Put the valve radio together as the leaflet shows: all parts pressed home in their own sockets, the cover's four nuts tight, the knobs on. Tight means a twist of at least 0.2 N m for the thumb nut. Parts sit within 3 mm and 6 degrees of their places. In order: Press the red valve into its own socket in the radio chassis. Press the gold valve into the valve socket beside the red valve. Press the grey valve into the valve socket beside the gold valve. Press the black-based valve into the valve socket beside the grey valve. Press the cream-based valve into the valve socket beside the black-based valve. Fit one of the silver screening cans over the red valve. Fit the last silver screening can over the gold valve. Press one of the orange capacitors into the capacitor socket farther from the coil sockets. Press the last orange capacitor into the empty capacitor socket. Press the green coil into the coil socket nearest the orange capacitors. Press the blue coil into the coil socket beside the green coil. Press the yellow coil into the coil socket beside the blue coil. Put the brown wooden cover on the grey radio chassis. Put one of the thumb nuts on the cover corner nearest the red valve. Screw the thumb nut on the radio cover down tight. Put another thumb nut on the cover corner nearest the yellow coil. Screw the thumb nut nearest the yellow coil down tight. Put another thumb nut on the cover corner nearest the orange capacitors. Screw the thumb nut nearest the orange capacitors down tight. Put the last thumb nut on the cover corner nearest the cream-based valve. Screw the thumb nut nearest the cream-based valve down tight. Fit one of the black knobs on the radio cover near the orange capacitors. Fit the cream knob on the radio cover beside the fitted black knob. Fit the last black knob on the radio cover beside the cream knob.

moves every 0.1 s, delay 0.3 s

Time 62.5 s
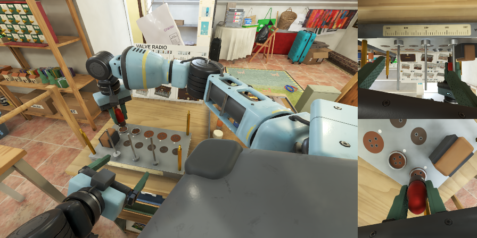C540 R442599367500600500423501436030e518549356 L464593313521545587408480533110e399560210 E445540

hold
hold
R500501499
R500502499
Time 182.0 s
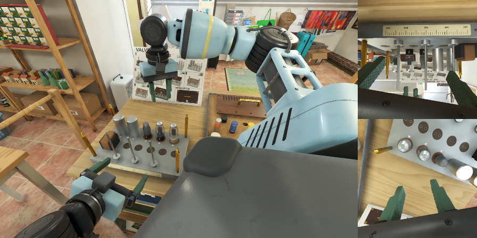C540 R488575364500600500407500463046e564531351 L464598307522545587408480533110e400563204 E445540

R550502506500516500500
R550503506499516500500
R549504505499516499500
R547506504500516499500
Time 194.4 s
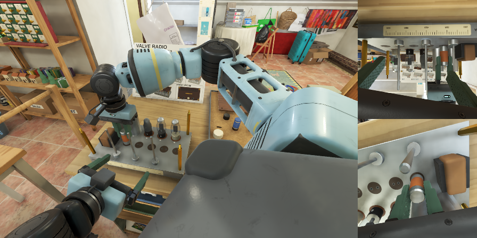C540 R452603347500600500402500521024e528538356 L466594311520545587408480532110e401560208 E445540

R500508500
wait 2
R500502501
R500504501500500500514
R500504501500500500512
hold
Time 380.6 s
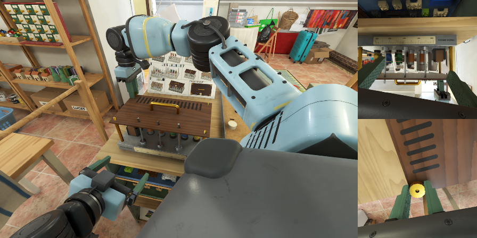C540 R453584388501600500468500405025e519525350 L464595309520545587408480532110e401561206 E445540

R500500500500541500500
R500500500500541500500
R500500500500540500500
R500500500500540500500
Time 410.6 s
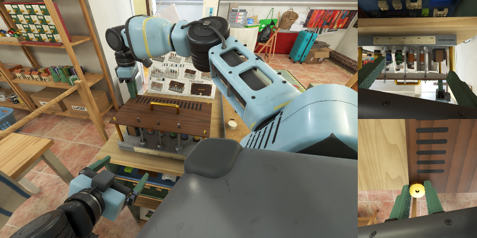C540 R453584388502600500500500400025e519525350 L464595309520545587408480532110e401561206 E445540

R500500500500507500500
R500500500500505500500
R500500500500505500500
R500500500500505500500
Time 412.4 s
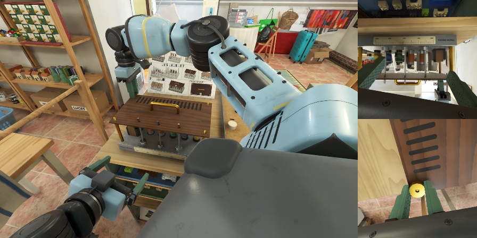C540 R453584388502600500480500402027e519525350 L464595309520545587408480532110e401561206 E445540

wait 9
R500500500500496500500
R500500500500488500500
R500500500500483500500
R500500500500486500500
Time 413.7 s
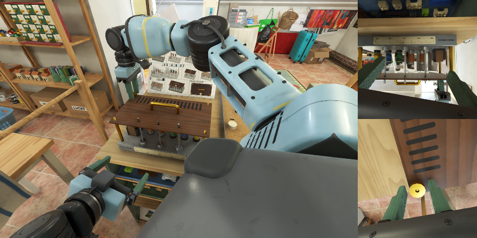C540 R453584388502600500481500402039e519525350 L464595309520545587408480532110e401561206 E445540

R500500500500493500500
hold
hold
hold
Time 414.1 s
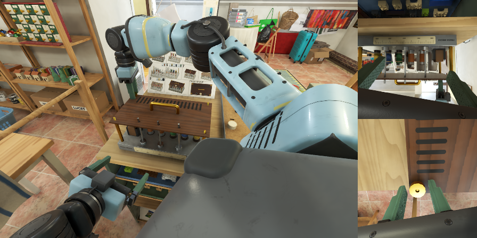C540 R453584388502600501501501400039e519525350 L464595309520545587408480532110e401561206 E445540

R501500500
hold
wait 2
R499500500500500500461
hold
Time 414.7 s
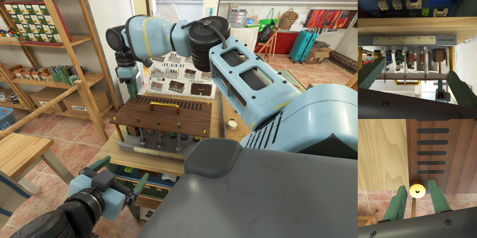C540 R453584389501600501501501400039e519525350 L464595309520545587408480532110e401561206 E445540

hold
R500500500
hold
hold
hold
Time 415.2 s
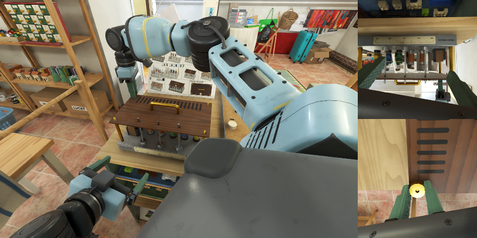C540 R453584388502600500501500400025e519525350 L464595309520545587408480532110e401561206 E445540

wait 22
R500500500500502500500
R500500500500507500500
R500500500500511500500
R500500500500510500500
R500500500500507500500
R500500500500505500500
R500500500500505500500
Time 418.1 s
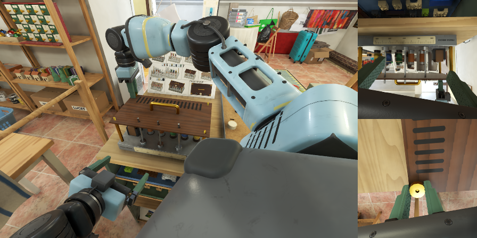C540 R453584388502600500493500400024e519525350 L464595309520545587408480532110e401561206 E445540

R500500500500505500500
R500500500500504500500
R500500500500504500500
R500500500500505500500
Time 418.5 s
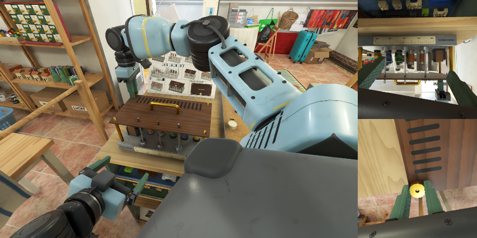C540 R453584388502600500486500401024e519525350 L464595309520545587408480532110e401561206 E445540

R500500500500505500500
R500500500500498500500
hold
hold
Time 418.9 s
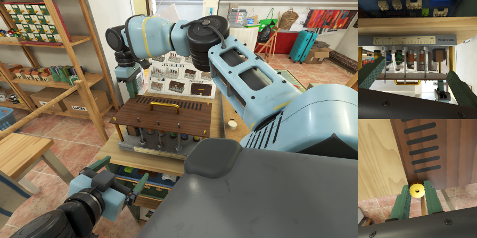C540 R453584388502600500480500402024e519525350 L464595309520545587408480532110e401561206 E445540

hold
hold
R500500500500499500515
hold
R500500500500500500500
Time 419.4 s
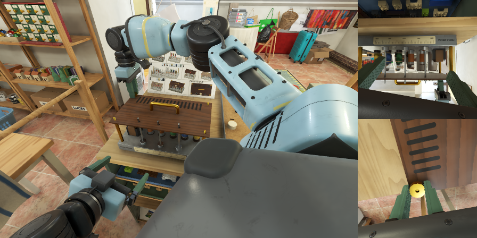C540 R453584388502600500481500402024e519525350 L464595309520545587408480532110e401561206 E445540

hold
hold
hold
hold
hold
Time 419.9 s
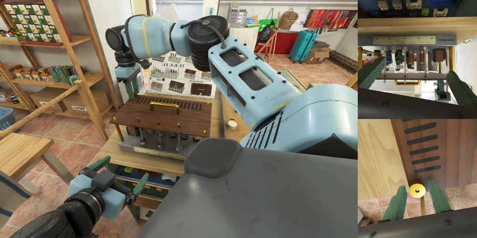C540 R453584388502600500482500402039e519525350 L464595309520545587408480532110e401561206 E445540

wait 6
R500493500
R500485500
R502477500
R507476500
R518480499
R529489498
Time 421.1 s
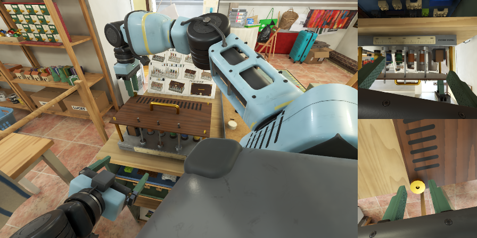C540 R453580388502600500482500402039e519523349 L464595309520545587408480532110e401561206 E445540

R538495498
R543499498
R548502498
R551502498500499500500
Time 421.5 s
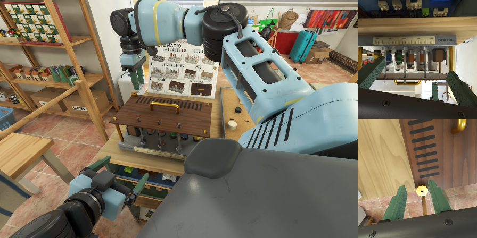C540 R462572388502600501482501402039e527519350 L464595310521545587408480532110e401561206 E445540

R553502500
R554502501499499500506
R554504500499499500500
R554505498
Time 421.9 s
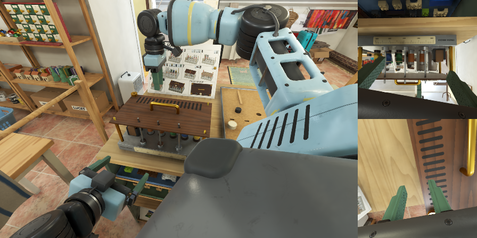C540 R483573387501600501483501402039e549519353 L464595309521545587408480532110e401561206 E445540

R552506496500498499500
R551506495
R551506494
R552507493499499500500
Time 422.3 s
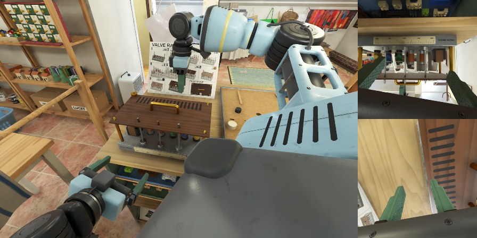C540 R506575387500600500484501401045e571527352 L464595309521545587408480532110e401561206 E445540

R551508492
R548508491500499499500e525543482
R539507492500499499500e522525482
R531505493e520509484
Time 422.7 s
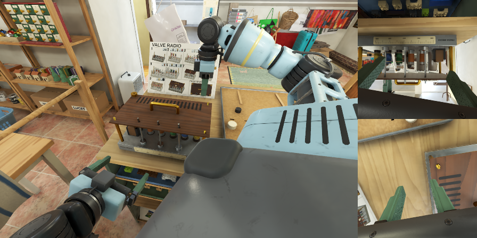C540 R528578384500600500486500401045e589544347 L464595309520545587408480532110e401561206 E445540

R526504494e518503485
R527504493500499499500e519504484
R536505488500499500500e525505475
R547508482e530509466
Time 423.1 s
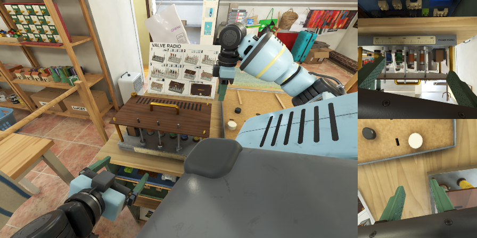C540 R548579379500600500487500401045e603555337 L469593308521545587408480533110e405559204 E445540

R548506479500499501500e532506461
R547512477e532502458
R546510476500498500500e530494454
R546508475e528488450
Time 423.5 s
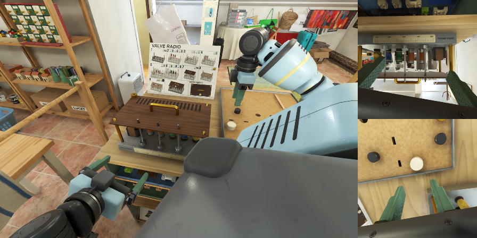C540 R565582374500600501488501401045e613559327 L468593308521545587408479533110e405559204 E445540

R546508474
R545509473e516503453
R543507474 Le499503501
R541508475e509506459
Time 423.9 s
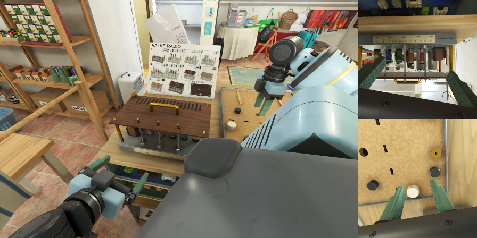C540 R585586363500600501490501401045e627557307 L469593308521545587408479533110e405559204 E445540

R536511477e507499461
R531510481e506489464
R523517486
R516521491
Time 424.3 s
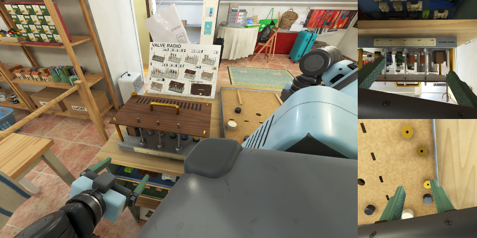C540 R603589352500600501490500401045e632559287 L469593308521545587408480533110e405560204 E445540

R508521496
R504520498
R501516499
R500512500
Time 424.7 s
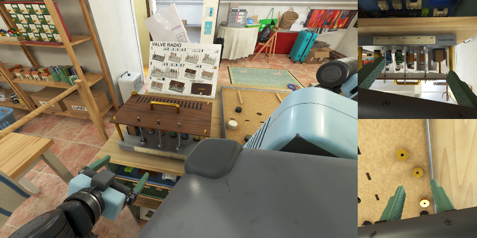C540 R608597348499600501490500400045e630559277 L465594309520545587408480532110e401561206 E445540

R500507500
hold
hold
R500500500500499500493
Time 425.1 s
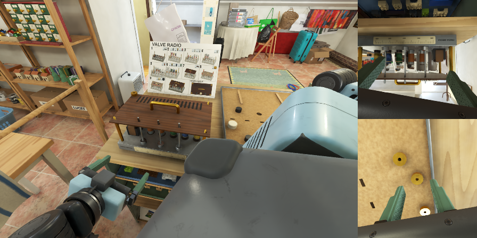C540 R609604348500600500490500400045e629562275 L465594309520545587408480532110e401561206 E445540

R499504500
R499509501500500500495
R499512500
R499512500
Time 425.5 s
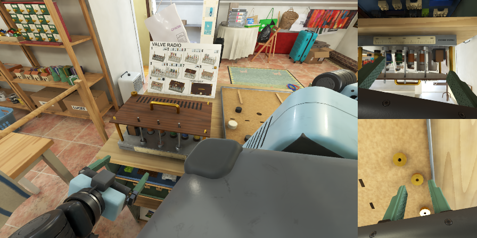C540 R609604348500600501491501400038e629562275 L465594309520545587408480532110e401561206 E445540

R499512500
R500511500
R500507500
hold
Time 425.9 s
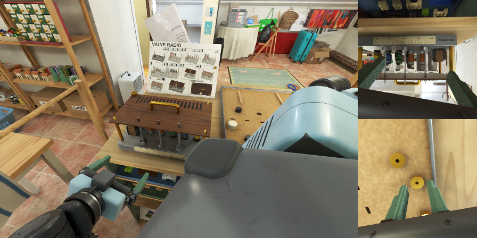C540 R608609348500600501491500400033e629564274 L465594309520545587408480532110e401561206 E445540

hold
R500500500
R500502500
R500504501
R500504501
R500504500
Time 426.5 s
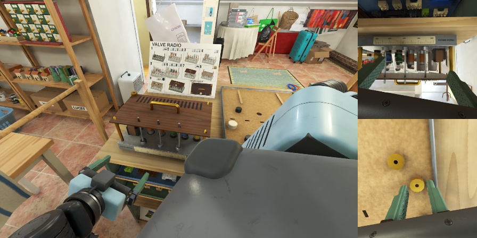C540 R608611348500600501491501400033e629565274 L465594309520545587408480532110e401561206 E445540

R500505500
R500505500
R500505500
R500505500
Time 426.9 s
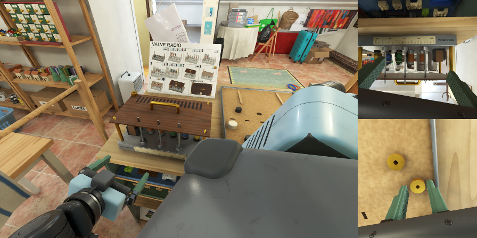C540 R608613348500600501491500400033e629566274 L465594309520545587408480532110e401561206 E445540

hold
hold
hold
R500500500500500500493
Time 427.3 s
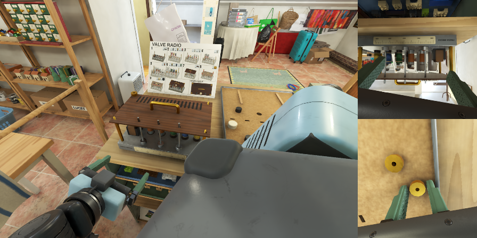C540 R608615348500600500491500400033e628566274 L465594309520545587408480532110e401561206 E445540

hold
hold
R500500500500500500493
hold
R500500500500500500493
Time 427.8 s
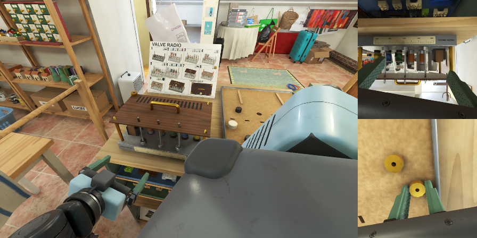C540 R608616348500600500491500400026e628566274 L465594309520545587408480532110e401561206 E445540

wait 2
R500495501
R500489501
R500484500
R500480499
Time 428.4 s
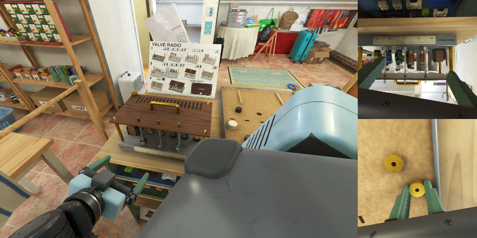C540 R608616348500600500491500400025e628566274 L465594309520545587408480532110e401561206 E445540

R499476499
R497472499
R492469499
R486468500
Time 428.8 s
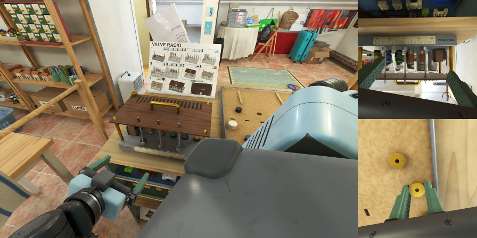C540 R608609348500600501491501400025e629564275 L465594309520545587408480532110e401561205 E445540

R477470500
R469474500
R461479500
R455483501
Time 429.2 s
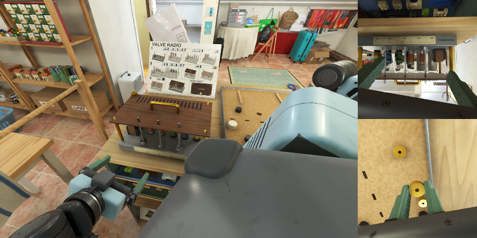C540 R605596348500600501491501400025e630559277 L465594309520545587408480532110e401561206 E445540

R451486502
R449488502
R448488502
R449487501
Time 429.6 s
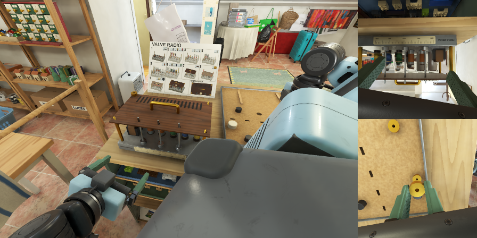C540 R589587348500600501491501400025e629556287 L465594309520545587408480532110e401561206 E445540

R448489497
R448491492e480487543
R450492489
R453492488e473494542
